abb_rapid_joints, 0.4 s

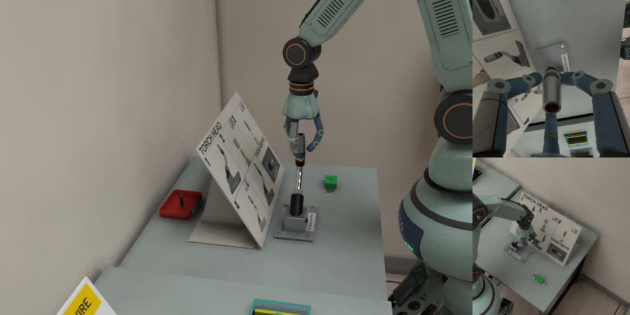R joints 27 7 128 6 38 -152, 308 -160 198, 0 0 -100, -52 86 0, 32, tips 0 -23 146, 21 12 146, -21 12 147. Torso joints 280. Base. Camera 466 945 722, 1 -90 -44, -100 1 -4
MoveAbsJ [26.9,7.3,128.2,5.7,38.0,-152.3], vmax, fine, tool0;
g_MoveTo 31.7;
Set_thumb [0.0,-23.4,146.2];
Set_index [20.7,12.1,146.3];
Set_middle [-21.1,11.8,146.8];
Set_torso [280.0];
Set_base [0.0,0.0,0.0];

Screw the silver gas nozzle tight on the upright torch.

MoveAbsJ [26.8,7.3,128.2,5.5,38.0,-169.7], vmax, fine, tool0;
g_MoveTo 31.4;
Set_thumb [0.0,-22.8,146.2];
Set_index [20.0,11.4,146.2];
Set_middle [-21.0,11.7,146.8];
Set_base [-0.1,0.0,0.0];
